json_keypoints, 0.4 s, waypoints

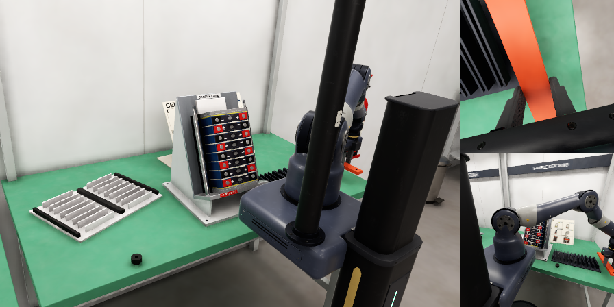R 344 -571 64, 0 0 -100, 0 -100 0, 36. Base. Camera -502 746 704, 71 -58 -40, -60 -80 8
{"arm": {"points": [344.4, -571.3, 184.1, 344.6, -543.4, 64.1, 344.4, -599.0, 64.1]}, "base": [0.0, 0.0, 0.000]}

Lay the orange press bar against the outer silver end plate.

{"arm": {"points": [379.9, -509.7, 323.9, 377.4, -489.3, 205.3, 383.1, -508.6, 203.6]}, "base": [0.1, -0.1, 0.000]}
